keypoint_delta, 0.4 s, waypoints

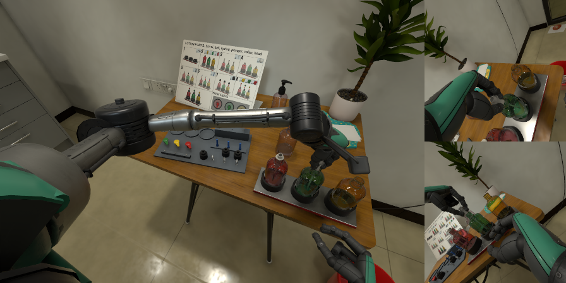R 236 485 158, -51 14 85, 86 0 51, 15, tips 15 32 124, 23 61 125, 6 62 125, -10 40 66, -22 39 60. L 252 393 299, 3 100 8, -91 6 -42, 6, tips 15 -33 125, 25 -53 126, 7 -55 125, -10 -41 61, -22 -40 55. Base. Head 27 39. Camera 1303, -4 71 71, 100 5 0

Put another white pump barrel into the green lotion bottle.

R500500500495499497503499502t500500500i500500500m500500499r500501500l500500500 L500503500505500502495500498t502496499i499503499m500501499r501500501l500500500 B500500500
